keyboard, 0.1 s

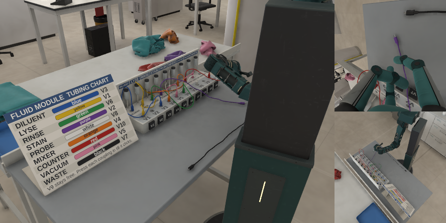R 334 634 1225, 34 86 38, -82 47 -32, 27, tips 0 29 107, 16 9 152, -16 9 152. Base. Camera 1625, 0 54 84, 100 0 0

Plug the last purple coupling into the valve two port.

> d4 f6 s1 k1 l4 x1
